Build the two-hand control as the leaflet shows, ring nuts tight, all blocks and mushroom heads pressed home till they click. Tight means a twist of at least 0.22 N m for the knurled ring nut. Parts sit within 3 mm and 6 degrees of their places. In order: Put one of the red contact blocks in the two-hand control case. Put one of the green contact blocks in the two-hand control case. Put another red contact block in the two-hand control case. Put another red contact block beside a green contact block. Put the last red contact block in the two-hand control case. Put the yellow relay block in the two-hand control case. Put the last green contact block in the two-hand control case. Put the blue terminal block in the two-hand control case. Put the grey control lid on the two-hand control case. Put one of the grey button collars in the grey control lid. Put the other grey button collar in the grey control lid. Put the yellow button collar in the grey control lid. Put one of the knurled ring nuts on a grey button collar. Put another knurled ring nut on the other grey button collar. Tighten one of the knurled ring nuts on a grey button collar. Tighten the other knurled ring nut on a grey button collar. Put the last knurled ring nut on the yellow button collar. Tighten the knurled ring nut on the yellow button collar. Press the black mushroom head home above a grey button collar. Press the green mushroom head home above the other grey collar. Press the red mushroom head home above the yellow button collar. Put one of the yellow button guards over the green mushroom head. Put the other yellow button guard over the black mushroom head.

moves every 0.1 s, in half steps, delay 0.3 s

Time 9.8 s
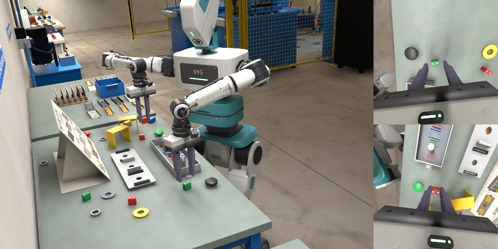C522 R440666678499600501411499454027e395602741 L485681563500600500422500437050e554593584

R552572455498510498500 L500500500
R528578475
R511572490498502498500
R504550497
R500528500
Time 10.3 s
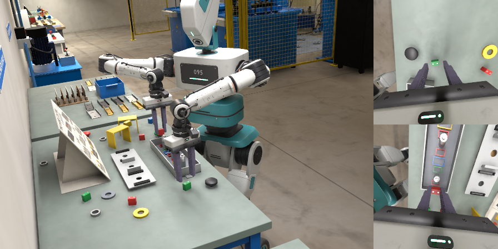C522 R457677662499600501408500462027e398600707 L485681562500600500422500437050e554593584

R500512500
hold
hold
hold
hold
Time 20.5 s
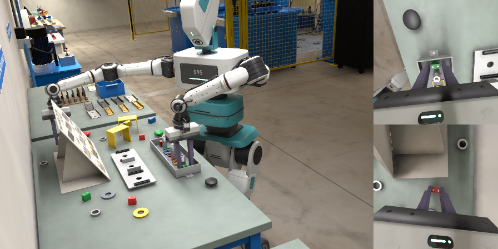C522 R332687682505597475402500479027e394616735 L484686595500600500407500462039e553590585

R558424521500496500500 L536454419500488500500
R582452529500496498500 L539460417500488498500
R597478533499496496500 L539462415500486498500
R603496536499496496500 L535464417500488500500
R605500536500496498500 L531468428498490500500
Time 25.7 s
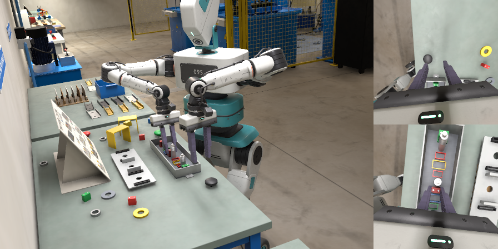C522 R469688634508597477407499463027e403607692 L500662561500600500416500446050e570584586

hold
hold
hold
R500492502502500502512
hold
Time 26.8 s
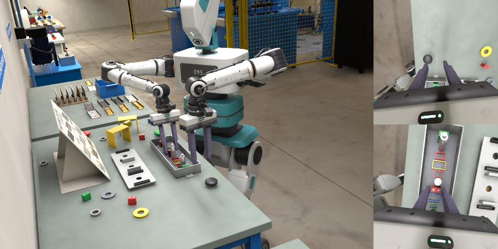C522 R469687635508597478407499463039e403606692 L500662560500600500416500446050e570584586

R462436555504480501523
R449456573507474503500
R440478583507472503500
R437490587507472503500
R437492589507472503500e486512614
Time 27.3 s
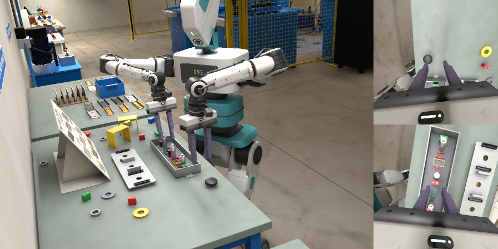C522 R465674639509597479409500458039e400598702 L500662560500600500416500446050e570584586

R437492589505472505500e495514618
R435492589505472505500e507518616
R435492589507472505500
R435494589507470505500
R435494587507470505500
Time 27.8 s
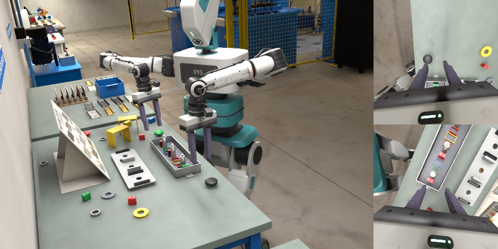C522 R447668664511599487425499434062e394601733 L500662560500600500416500446050e570584586

R435492587505472505500
R433492588505472505500
R433492590505472507500
R433492590505472507500
R433492590505472507500e555536562
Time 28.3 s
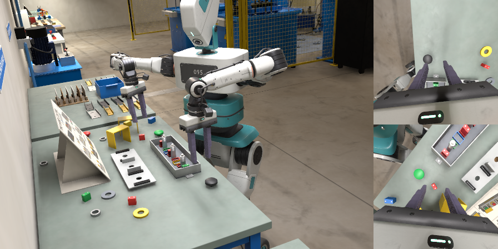C522 R430666688510599493446499416062e402610764 L500662560500600500416500446050e570584586

R433494590505472507500
R435494587503472508500e557518550
R435492587503472506500e556498546
R433492588505472505500e554486544
R438492581503474508500e550478536
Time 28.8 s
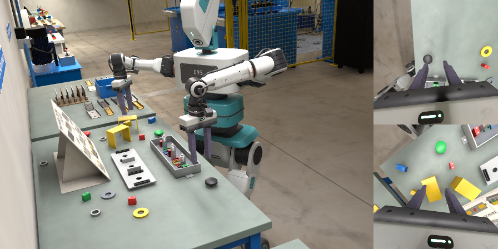C522 R412663712505600497471499404062e418620785 L500662560500600500416500446050e570585586

R448494569503478508500e543474529
R466496542503488506500e523482515
R488498514502496502500
R498500502
hold
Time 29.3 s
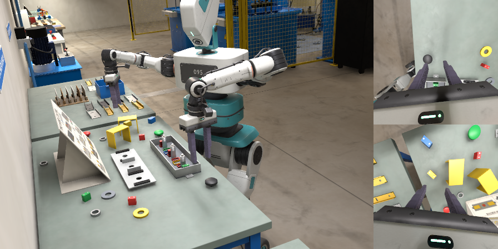C522 R395661734501600499495499400062e432616796 L500662560500600500416500446050e570584586

hold
B499500505
B498500514
R500500500 B496500524
R500500498 B495500534
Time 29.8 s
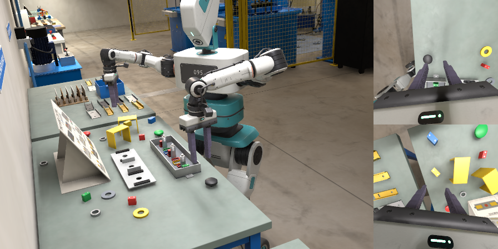C522 R394661736500600500497500400062e433616796 L500662560500600500416500446050e570585586

L502500500 B493500543
R500500498 B492500551
L502500500 B491499558
B490499564
B490499569
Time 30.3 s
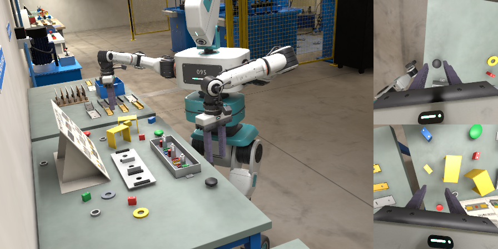C522 R393661726500600500506500400062e425616788 L514662560500600500421500439050e584585593

L502500502 B489499574
R500500498 B488499577
B488500578
B489499578
B489499577
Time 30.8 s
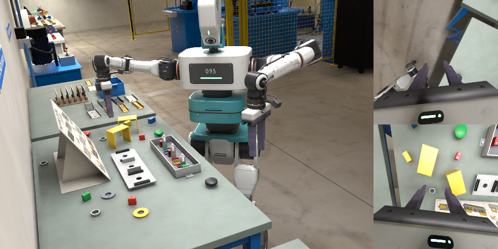C522 R394661694500600500532500405062e409616764 L556662567500600500440500420050e613585616

R500500500 B489499575
B489500572
B489500567
B491499561
B492499554
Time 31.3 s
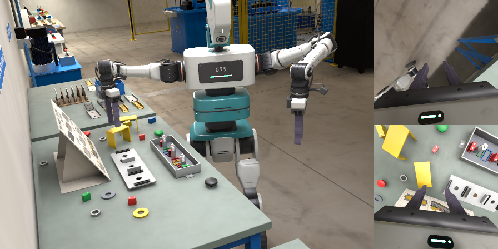C522 R406661660500600501559500419062e399615732 L598662588500600500467500406050e638585651

L498500498 B493500546
B494500537
R498500502 B496500528
L498500498 B497500519
B499500509
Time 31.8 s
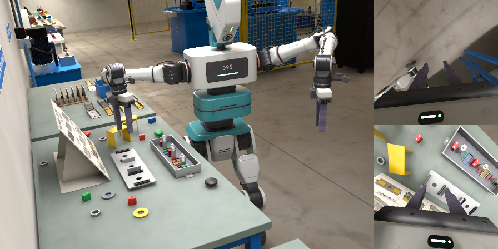C522 R421661639500600500576500435062e399615706 L625662611500600500489500401050e649585681

L498500498 B505500504
R500500500 B517500505
R500500498 B531500510
B544500514
B553501517
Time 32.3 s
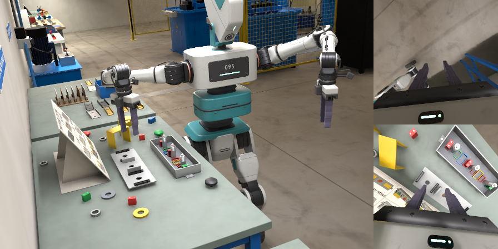C522 R427661633500600500580500440062e400616699 L631662618500600500495500400050e651585689

B557501518
B557501518
B553501517
B544501514
B532500510
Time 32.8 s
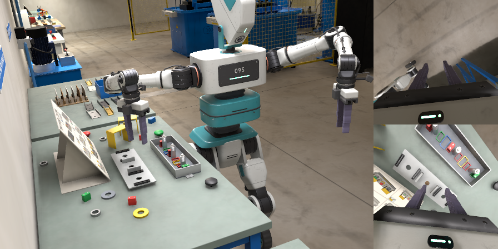C522 R438661608500600500582500443062e410616669 L643662602500600500500500400050e661585673

B517500506
B505500500
B500500494
B500500487
B503500481
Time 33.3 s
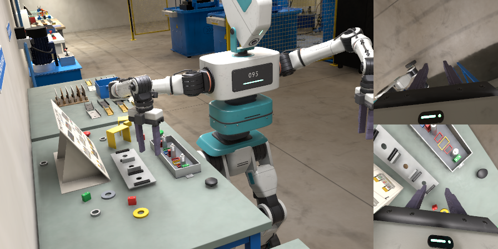C522 R453661579500600501585501448062e420616643 L658663585500600500505500400050e671585659

B505500474
R500500500 L500500498 B507500467
B508500461
B509500455
B509499450
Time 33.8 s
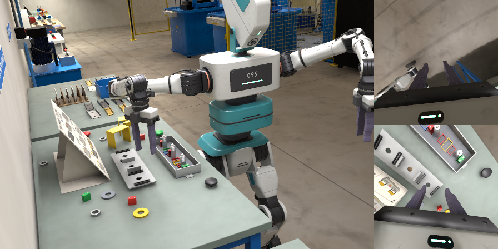C522 R447661585500600500582500443062e418616650 L653662578500600500499500400050e670585651

R498500502 B510499444
L498500500 B511499439
B512500435
B512500431
L500500498 B512499427
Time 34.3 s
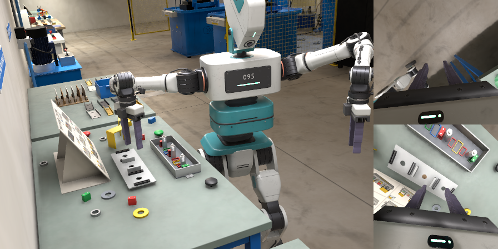C522 R433661600500600500571500429062e416616670 L634662556500600500481500402050e664585624

B513499424
B514499422
B515499420
L500500500 B515499419
B514499418
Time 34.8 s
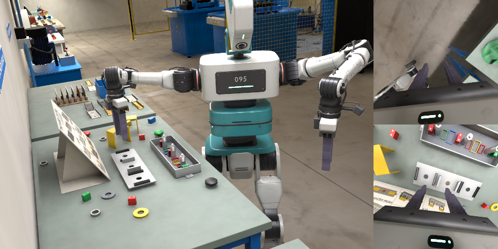C522 R418661627500600500549500413062e421616699 L599662530500600500455500410050e646585588

B514499418
R500500502 B515499418
B515499419
B514499421
B513499423
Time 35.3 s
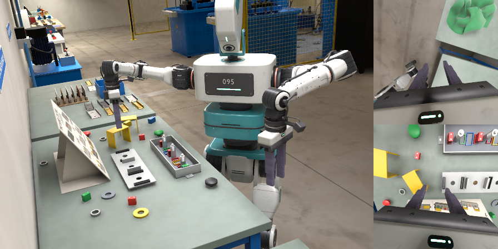C522 R410661662500600500519500402062e435616729 L552662514500600500430500429050e614585554

B513499425
B513499429
B512499433
B511499437
R500500500 B511499441
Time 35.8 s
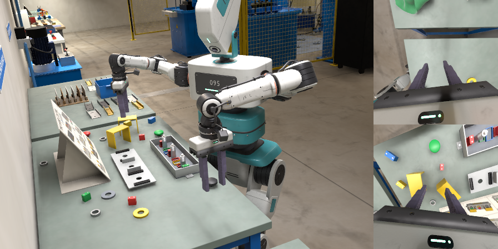C522 R413661697500600500489500401062e457616753 L504662513500600500412500453050e575585532

L502500500 B510500446
B508500452
B507500458
R500500500 B507500464
L500500500 B506500470
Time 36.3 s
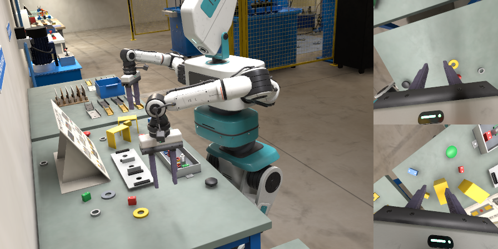C522 R422661722500600500466500406062e479616767 L467662522500600500403500476050e541585523

B504499477
B502500484
R500500498 L502498500 B501500491
L502500498
hold
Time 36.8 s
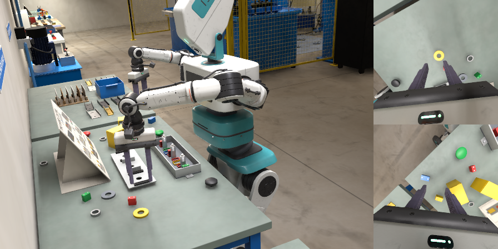C522 R430661735500600500454500411062e492616772 L448662530500600500401500488050e522585522

hold
hold
L482516517500504500500
L465536532500508500500
L456552542500512500500
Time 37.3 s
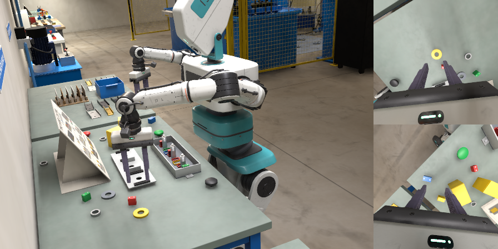C522 R431661736500600500452500412062e493616772 L446662531500600500400500490050e520585522

L454560544500512500500
L469558531500510500500
L484548515500506502500e479518507
L495532505
L500520502
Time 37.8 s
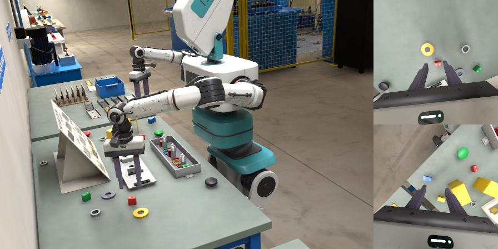C522 R431661736500600500452500412062e493616772 L438673540501600500400501498050e509590526

L500510500
hold
hold
hold
hold
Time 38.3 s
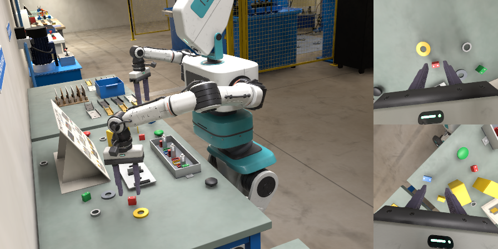C522 R431661736500600500452500412062e493615772 L435681542500600500400500501050e506593527

L501518508500496500500
L503536516500492500500
L502544514
L501542506
L500526502
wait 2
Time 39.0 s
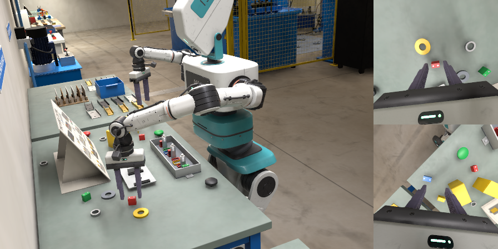C522 R431661736500600500452500412062e493615772 L436687544500600500400500497050e505596527

L500500500500500500466
hold
hold
hold
hold
hold
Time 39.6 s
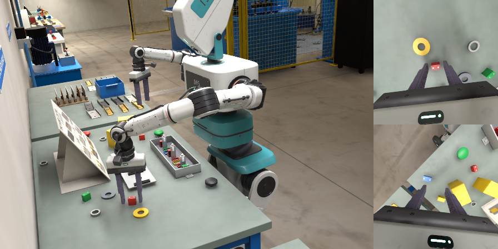C522 R431661736500600500452500412062e493615772 L436691544500600500400500497043e504597527

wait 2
R500506476500514500488e494484499 L500466500e505478503
R502512451500530500500e486468498 L500434500500502500500
R503514443500534500500e475468496 L500430502500512500500
R501514441500534500500 L503444504500522500500
R501514441498536500500 L505454507500530498500
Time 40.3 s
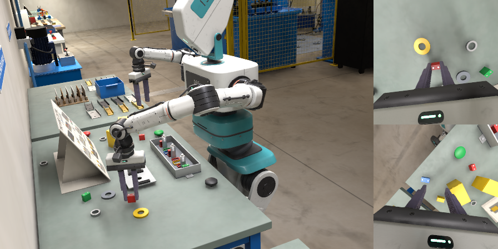C522 R431662732500600500446500416061e493614772 L436685544500600500400500497027e505596528

R503514441498536500500 L508458511500536498500
R503514441500536500500 L513466516500536500500
R501514441500534500500 L516470522500536500500
R501514443498534500500 L519476527500538498500
R501514443498536500500 L521482531500536498500
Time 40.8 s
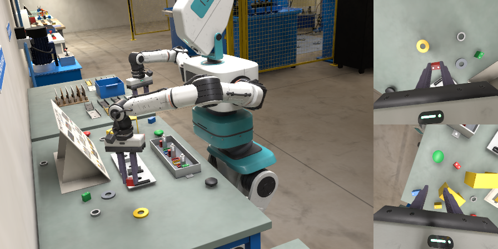C522 R432666716500600500421500439050e483610771 L437671546500600500403500523027e508589528

R501516443500536500500 L521488531502536500500e510488498
R503518443500536500500 L522492533502536500500
R503522445500536500500 L524498535500536500500
R500528449498534500500 L524500535500538500500
R500534464498526500500 L524500535502538498500
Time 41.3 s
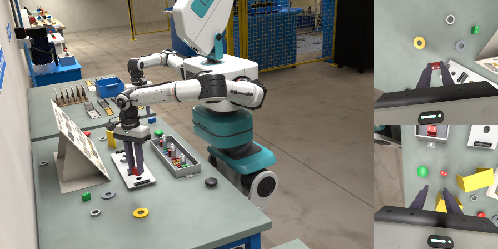C522 R432670702500600500406500466050e468611767 L442666553500600500415500553027e511586527

R503538479500516500500 L526500534502536498500
R500532490500508500500 L526500534500536500500
R500520498 L524500533500536500500
R500508500 L522500535500536500500e499492504
L524500535500536498500
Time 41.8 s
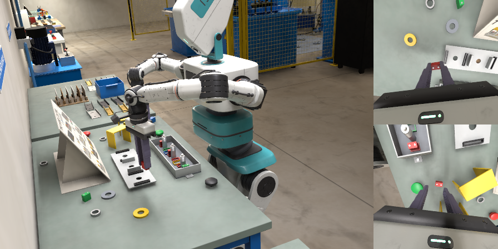C522 R433679690500600500400500493050e457614761 L450666564500600500442500581027e513586526

L524500535500536498500
L524500535502536500500
L524500535502536500500
R500500500 L524500533500538500500
L524500535500538500500
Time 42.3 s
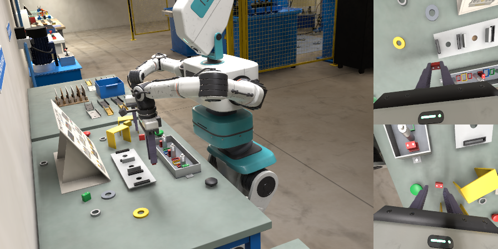C522 R433681690500600500400500493050e456614761 L456666574500600500474500596027e513585526

L524500535500536500500e495494507
L524500535500536498500e493492509
L524500535500536498500
L524500535502536500500
L525500532502536500500
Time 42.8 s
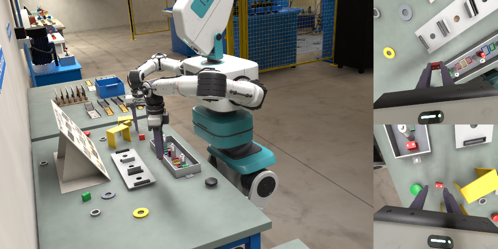C522 R433681690500600500400500493050e456614761 L462666582500600500506500600027e511584527

L524500535500538500500
L524500535500538500500
L524500535500536500500
L524502535500536500500e484494515
L524504533502536500500
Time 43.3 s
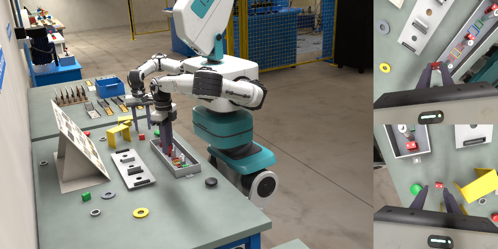C522 R433681690500600500400500493050e456614761 L469666593500600500544500590027e508584530

L524508533502536498500
L524514533500536498500
L519518531500536500500
L517524528502536502500
L516530522500536500500
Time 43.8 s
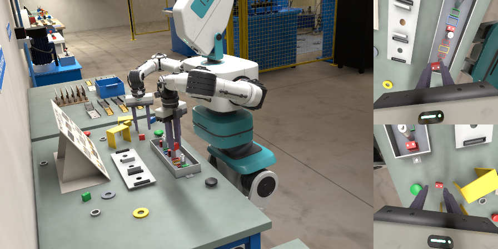C522 R433681690500600500400500493050e456614761 L476667602501600500572500569027e504584533

L512538514500536500500e480516513
L508544511500532500500
L505552505500518500500
L502556502
L500542500
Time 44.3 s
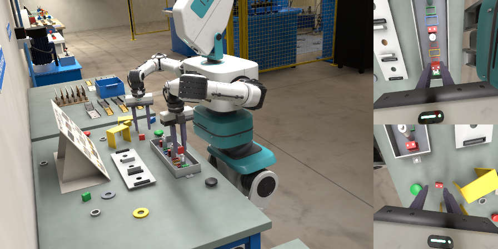C522 R433681690500600500400500493050e456614761 L480676608500600500592500540027e497588538

L498522500
L500510500
hold
hold
hold
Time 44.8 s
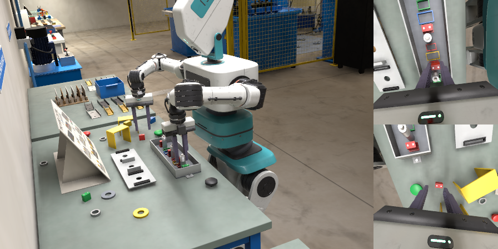C522 R433681690500600500400500493050e456614761 L480686609500600500593500536027e494595539

hold
hold
R498500500
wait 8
R491492491500498500500 L495500497
R483486484500494500500 L491500493500498500500
R488498488 L493502495
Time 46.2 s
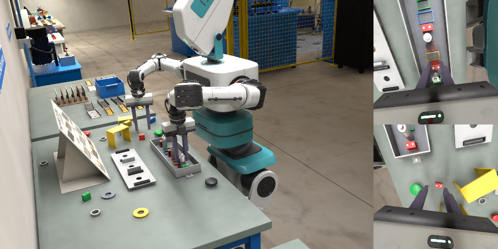C522 R433681690500600500400500493050e456614761 L480687609500600500593500536027e493595539

R495510497 L498506498
R500510500 L500510502
L500512502
L498512500
L498510500
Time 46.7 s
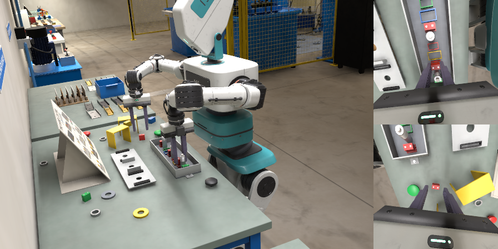C522 R430680688500600500400500491050e453615759 L479687608500600500593500537027e494595538

L500514500
L504520497
L502522500
L500522500
L500510500
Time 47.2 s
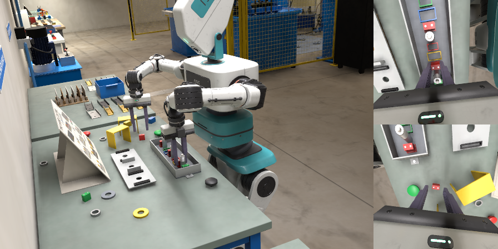C522 R430681688500600500400500491050e453615759 L479689608500600500593500536027e493597539

L500496500
L500494500
hold
hold
hold
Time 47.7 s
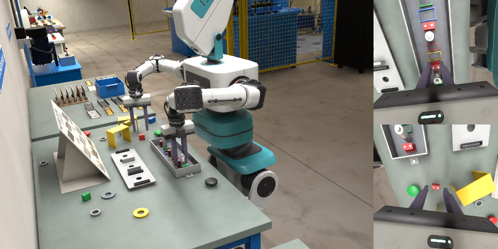C522 R430681688500600500400500491050e453615759 L479689608500600500593500537027e493597538

L500494500500500500512
hold
hold
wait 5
R500504500 L500496500
R500520500 L500468500e508476501
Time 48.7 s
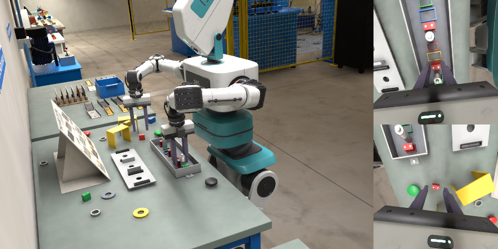C522 R430681688500600500400500491050e453615759 L479688608500600500593500537039e493597538

R500536500 L498438498500498500500e518460497
R500542502 L491416491500496500500e529456489
R502540502500500500466 L478410479500492500511e536460482
R500524500 L457428458500488498500e536476474
L438454441500484498500e532492473
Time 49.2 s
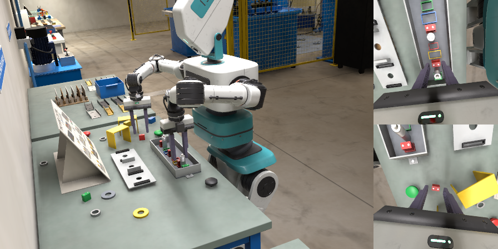C522 R430685687500600500400500491050e453616759 L479681608500600500593500537039e496592538

L428478431500482500500e524506476
R500500500 L423492427500482500500e515512481
L421498426498482500500
L421498426498482500500
L423498425498482500500
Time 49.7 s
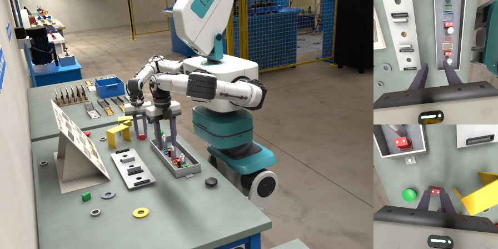C522 R430691688500600500400500491027e453617759 L466664595500600500588500548050e505587532

L423498425498482502500e492508503
L421498428498482502500e487506508
L421496428498482502500e480510513
R500500500 L421498428498484502500e475512518
L421498426498484502500e468514525
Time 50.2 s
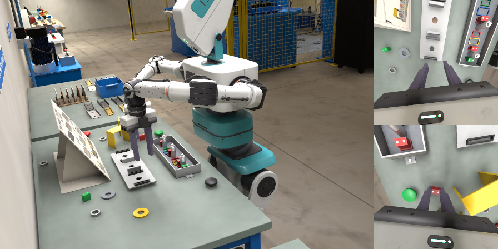C522 R431691688500600500400500491027e453617759 L445664575501600500578499563050e504591530

L421498428498482502500e459516535
L422498430498482502500e452522544
L431498438498486500500e450522555
L443498448498488500500e453520562
L460498466496492503500
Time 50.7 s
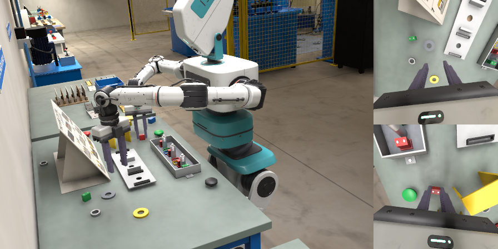C522 R431691688500600500400500491027e453617759 L423662554501600501566499575050e496594536

L482500487496496503500
hold
hold
R500494500
R500466500
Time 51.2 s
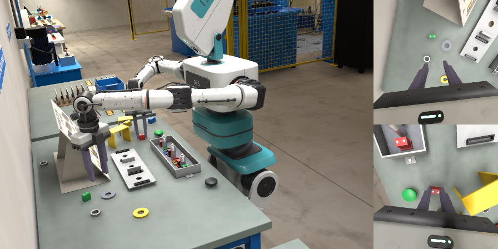C522 R430691688500600500400500491027e453617759 L411662542501600501559499581050e485599549

R500434500
R502412498500498500500
R507404491500496500500
R520410472500494500500
R534426450502492498500e442492457 Le500500500
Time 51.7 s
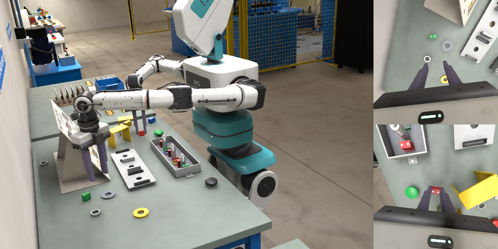C522 R430685688500600500400500491027e454615759 L411662543500600500559500581050e485599549

R545456430502492498500
R554482418500492498500
R559496413500492498500
R561498411500492498500 L500500500
R561500411498490498500
